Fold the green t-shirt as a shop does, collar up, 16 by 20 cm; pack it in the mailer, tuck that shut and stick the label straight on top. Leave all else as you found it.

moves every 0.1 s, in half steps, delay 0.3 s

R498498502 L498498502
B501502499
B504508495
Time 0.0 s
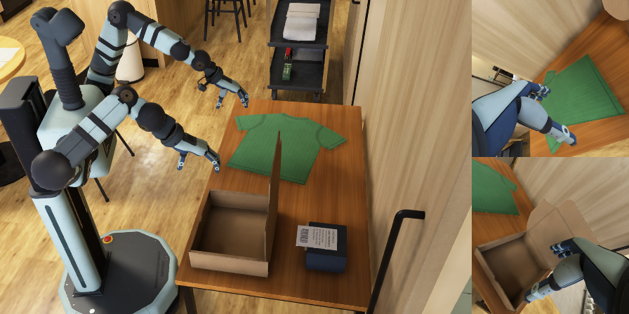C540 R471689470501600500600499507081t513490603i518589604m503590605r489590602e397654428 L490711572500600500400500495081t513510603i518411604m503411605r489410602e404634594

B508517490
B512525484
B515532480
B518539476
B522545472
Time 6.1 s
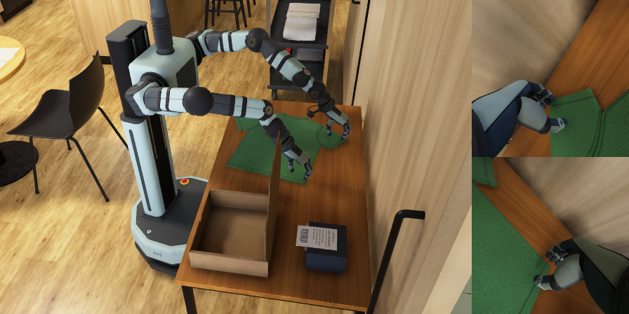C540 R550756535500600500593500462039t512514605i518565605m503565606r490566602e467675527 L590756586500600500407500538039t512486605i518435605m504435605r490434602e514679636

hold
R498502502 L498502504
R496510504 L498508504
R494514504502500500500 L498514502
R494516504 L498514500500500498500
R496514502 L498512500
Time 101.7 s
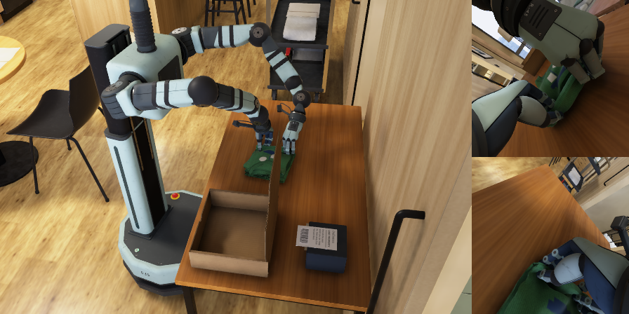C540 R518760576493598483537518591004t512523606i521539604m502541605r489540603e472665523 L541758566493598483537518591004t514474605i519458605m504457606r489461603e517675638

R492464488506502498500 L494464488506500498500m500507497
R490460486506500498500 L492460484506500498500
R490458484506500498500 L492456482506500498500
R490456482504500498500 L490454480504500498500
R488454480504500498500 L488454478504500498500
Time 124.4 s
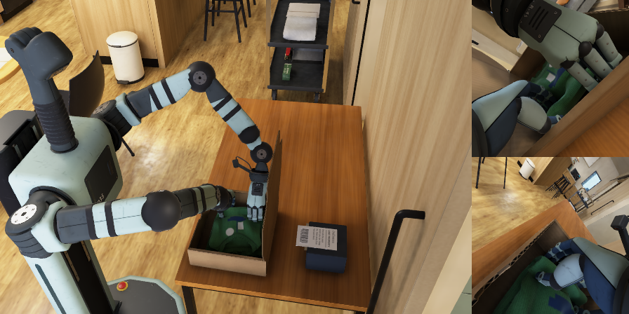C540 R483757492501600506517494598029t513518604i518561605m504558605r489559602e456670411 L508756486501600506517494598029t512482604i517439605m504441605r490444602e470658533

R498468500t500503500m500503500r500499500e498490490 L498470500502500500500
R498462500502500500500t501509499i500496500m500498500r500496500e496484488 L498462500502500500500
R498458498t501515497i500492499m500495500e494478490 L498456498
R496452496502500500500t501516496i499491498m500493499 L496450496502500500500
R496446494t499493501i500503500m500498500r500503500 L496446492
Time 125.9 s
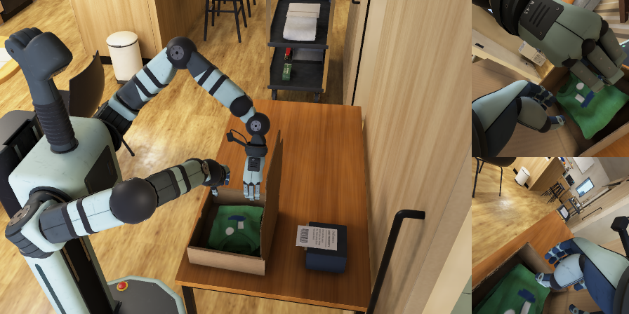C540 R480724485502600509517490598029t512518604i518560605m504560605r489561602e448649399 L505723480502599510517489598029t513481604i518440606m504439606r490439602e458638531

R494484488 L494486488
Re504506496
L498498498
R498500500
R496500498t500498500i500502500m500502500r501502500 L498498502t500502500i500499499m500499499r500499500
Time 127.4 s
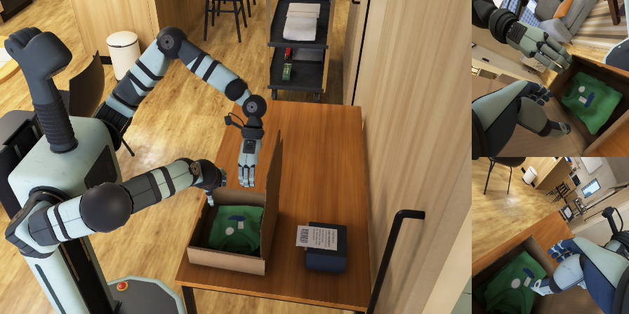C540 R480714468506600504512496599059t512504604i518575605m504576605r490576602e439641387 L504712485508600505527493596059t512496604i518425605m503425605r489424602e452633536

R507486452494494494500 L507484534494514492500
R507486450496494494500 L509486534496514492500
R507486448496494494500 L509488532498514492500
R509486448494494494500e484498480 L511488530500514492500
R511486450494492494500 L515488530500516492500
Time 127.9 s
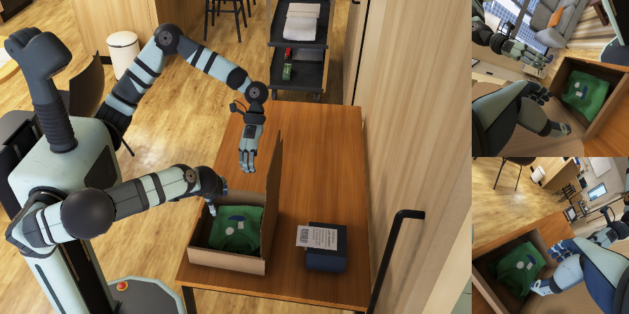C540 R482711455511599500506500600060t512503604i518575605m504576605r490576602e433638381 L506707495515599498538496592060t512497604i518425605m503424605r489424602e449633542

R511486450494490492500 L517488530502516492500
R517488450494486492500 L519490530502516492500
R523488450494482492500 L520492528502516490500
R529488450492482492500 L522494524504516490500
R533488451492482492500 L524494518504516492500
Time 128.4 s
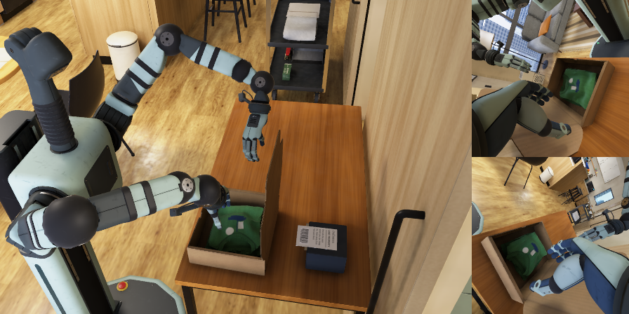C540 R486707441518598496498505600060t512503604i518575605m504576605r490576602e428637375 L511704504522597495551493586060t512497604i518425605m503424605r489424602e449634544

R535490455494480490500 L526494512502514492500
R535494463494482490500 L526496508502514492500
R534496473492482494500 L528498502504516494500
R532496481492482496500 L530498497506516496500
R532498485494484496500 L530500495504514496500
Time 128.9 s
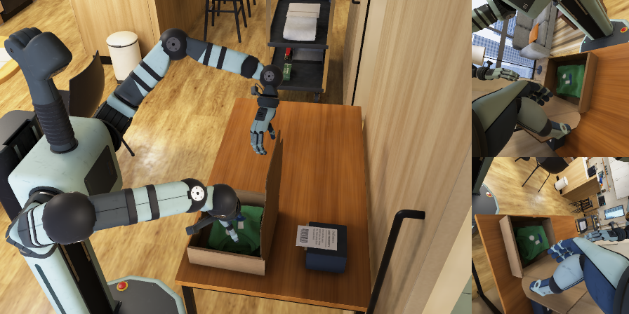C540 R496704428527596494481512597060t512503604i518575605m504576605r490576602e427636376 L519703509529595493562487577060t512497604i518425605m503424605r489424602e453636542

R530500487494484496500 L526500494504512496500
R528500492494484496500 L516498492504512496500
R524498498494486498500 L508496488504512496500
R520498506496490498500 L502498480502508496500
R516498516498492498500 L500498474502504498500
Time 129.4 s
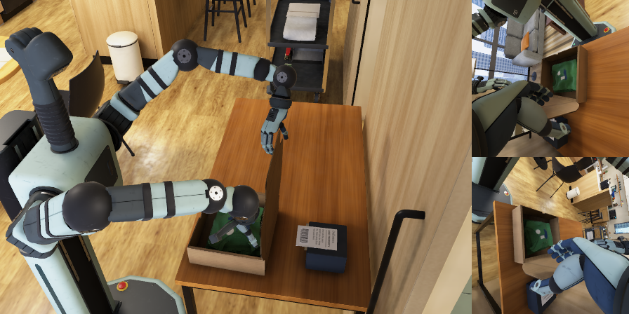C540 R506704423532594492465519592060t512503604i518575605m504576605r490576602e433637383 L527703508532594492572481567060t512497604i518425605m503424605r489424602e460643537

R512500524498494500500 L498498472502504500500
R508500528 L498498472
R504500518 L498500484
hold
L496498498
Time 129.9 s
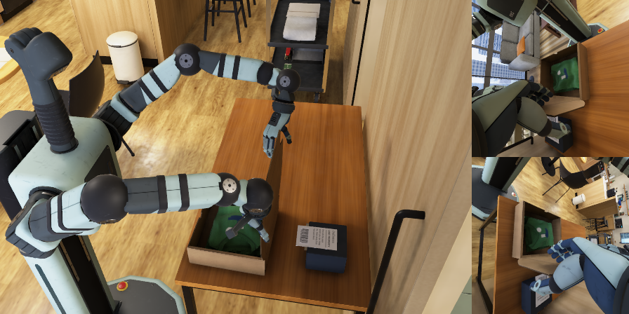C540 R511704427533594492458522588060t512503604i518575605m504576605r490576602e439639391 L528703502533594492576478562060t512497604i518425605m503424605r489424602e462644532

hold
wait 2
R492498504t500504500i500496500m500496500r500497500 L492498496t500496500i500504500m500504500r500504500
R488498506t501503500i500498500m500499500r500495500 L486496494t500497500i500502500m500501500r500505500
R488498504502506498500t501509500i500495500m500498500r500496500 L486496494498494498500t501491500i500505500m500502500
R490498502506514498500t501514499i500492500m500497500r500495500 L488496498496488500500t500498500i500502500m500502500
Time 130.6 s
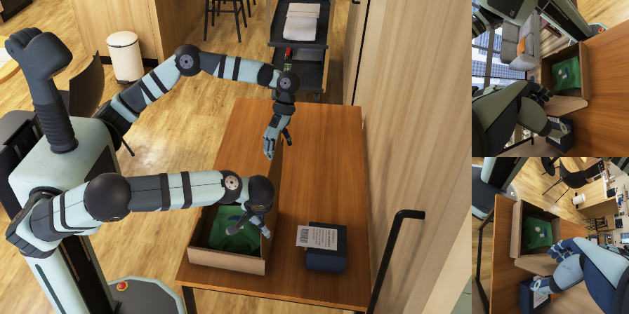C540 R512704429533594492458522588060t512503604i518575605m504576605r490576602e440640392 L528703501533594492576479562060t512497604i518425605m503424605r490424602e463644531

R490498502506516498500t501517499i500490500m500495500 L492496500496484502500t500496500i500503500
R492496502506518498500t500497500i500501500m500498500r499500500 L492498498494482502500t500501500i500501500m500503500
R492496504506518500500t500491500r500501500 L492498498492482500500t500501500
R492496504508518498500t500488500r500501500 L490496498492480500500m500501500
R492498504508520498500t500492500 L490496498494480502500
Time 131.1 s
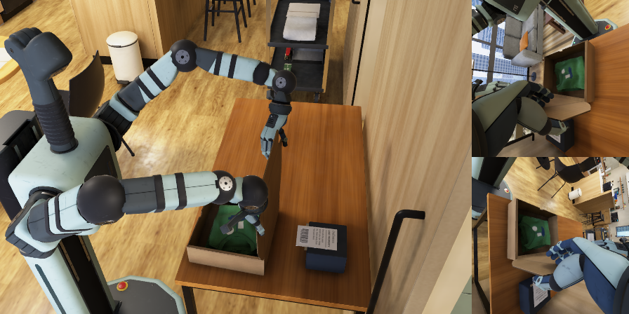C540 R510704430534594492465520592040t513516604i518566605m504571605r490570602e437638389 L526702500533594493571480568050t512491604i518429605m504428605r490428602e460641533

R490498504508522498500r499501500e496508476 L490496498494480502500t502500500
R492496504508520498500t501498500r499500500 L490496496492480500500r499502500
R492498504506520498500t502502500i500499500r499499500 L490496496492478500500r498502500
R492496506506520498500t502511500i500495500m500498500r499495500 L490496496492478500500t503499500
R492496508508520498500t502519500i500491500m500496500r500493500 L490496494492480500500e488498522
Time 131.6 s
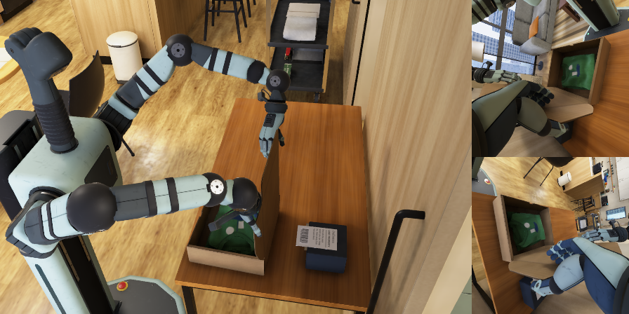C540 R508703431533594493483514598055t511503604i518571605m504571605r490572602e434638383 L524702500533594493558486580051t511493604i517430605m504429605r491428602e457638538

R492496508508520498500t502522499i499491500m500495500 L490496494492480500500t504497501
R492496508508520498500t502515500i500496500m500498500 L490496494492480500500t504496501r498500500
R494496510506518498500t501510499i500498500m500497500r500494500 L490496492494480502500t504494501r498500500
R494496510506518498500t501504500i500501500m500499500r500499500 L492496492494480502500t502496500i500501500
R492496512506516498500t501502500i500502500r500499500 L490496490494482500500t500490500i500505500m500502500r500503500
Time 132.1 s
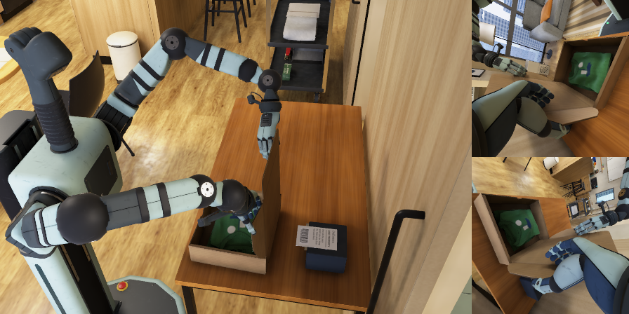C540 R507703433533594492502507600043t512510604i518563605m504568605r490568602e431638378 L522701499534594492542493591053t512496604i517430605m504429605r490430602e452636543

R490496516506514498500t501501500i500503500m500501500r500499500 L484496488494484500500t500484499i500509499m500504499r500505500
R486496526504512498500t501500500 L476496482496488500500t501484499m500505499
R485498530i500502500 L474496478498494500500t501488499i500506500m500505500
R488498522500502500500t500502500 L480498482498498500500t501493499i500502500r500504500
Rt500501500i500506500m500504500r499506500 Lt500502500i500493501m500498501r500496500
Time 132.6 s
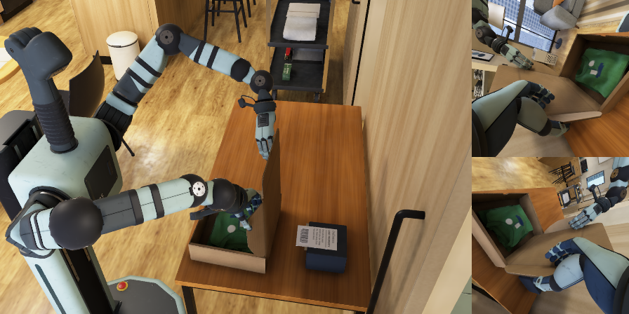C540 R505702435534594493519501598041t512511605i518563605m504566605r490565602e429638375 L520701497533594493525499597045t512491604i517435605m504431605r490434602e448635547

Rt500501500r500507500 Lt500505500i500490500m500494500r500493500
Lt501505500m500494500
Lt501502500i500496500
R496498500500500500500 L496498500500500500500
Rt500504500 Lt501498500
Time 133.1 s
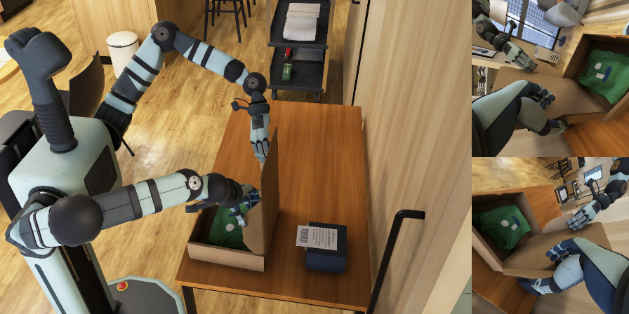C540 R504702439533594492522500598050t513506604i518569605m504569605r490569603e429637377 L517701494534594492522500598046t512492604i517434605m504433605r489433602e446633548

R498498500 Lt501496500
Rt500505500 Lt501495501
Lt501495501
Rt500505501 Lt501494501
R496498502500502500500 L498500500t501493500
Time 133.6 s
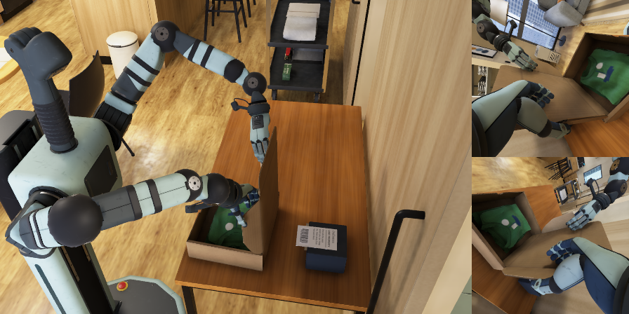C540 R504702439533594492522500597052t513506604i518570605m504570605r490571602e429637376 L517701495534594492522500598054t513496604i517430605m504429605r489429602e446633548

R496498504502506498500 L498500502500502500500
R494498506502508498500 L496500502500504500500t500494500
R494498508502508500500t501506500 L496502504502506500500t500494500
R494498510502510500500
R494496510502510498500 L496500500
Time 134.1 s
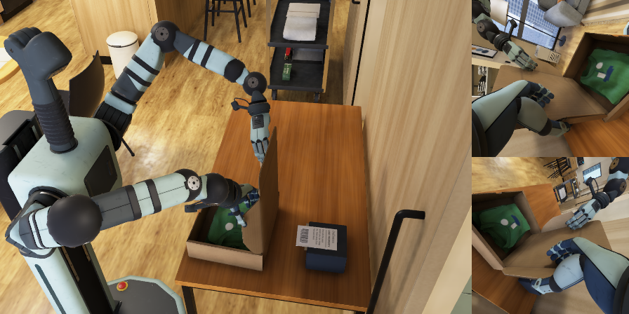C540 R503702439533594492525499597051t512507605i518570605m504570605r490571602e429637376 L517700495534594492522500598051t513493605i517430605m504429605r489429602e446633548

R494496510502510498500 L496500500500502500500
R494496512504510498500
R496498514504510500500 L494500498
R496498514504508500500
R496498516502508498500
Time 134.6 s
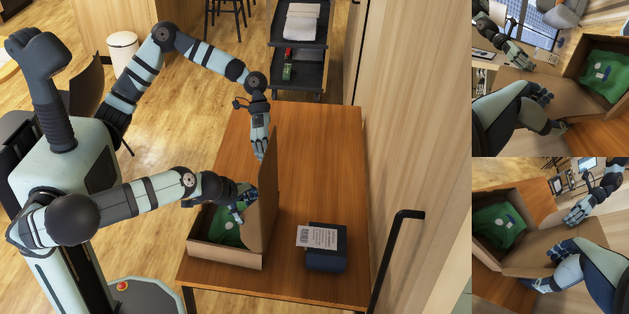C540 R502702441533594491534497594050t512508605i518570605m504570605r490571602e428636376 L517701496533594492524500597050t513492605i517430605m504429605r489429602e446633548

R496498516502508498500 L494500496t500494500
R496498516 L492500494
R496498516 L492500494t501494500
R496498516500498500500 L492498492
R498498516498496500500t501505499 L490498490t502494500
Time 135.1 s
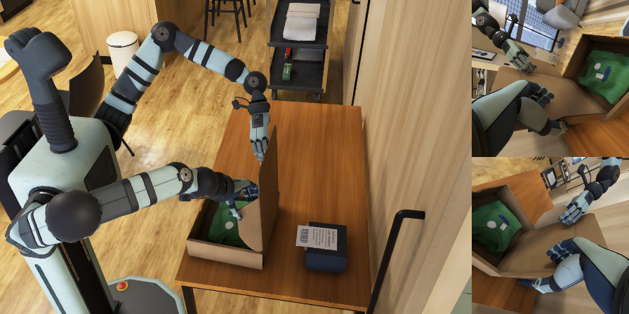C540 R502702444534594491542493591050t512508605i518570605m504570605r490571602e428635378 L516701496533594492524500597050t512492605i517430605m504429605r489429602e446633548

R498500516498494500500 L490498488
R498500516498494502500 L490498486
R500498516498492502500 L492498484t502494500
R500498514498492500500 L492500484
R500500514498492500500 L492500486
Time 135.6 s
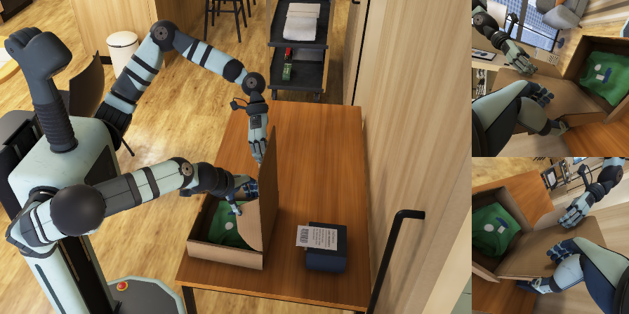C540 R502702448534594491540494591050t513507604i518570605m504570605r490571602e430635380 L515701495533594492524500597050t512492605i517430605m504429605r489429602e445633548

R502500514496490500500t500506500 L494498486t501493500
R502500512496490500500 L494500486
R502500510498490500500 L496500486
R502498510498490500500 L496500486
R502500510498492500500t500505501 L496500486
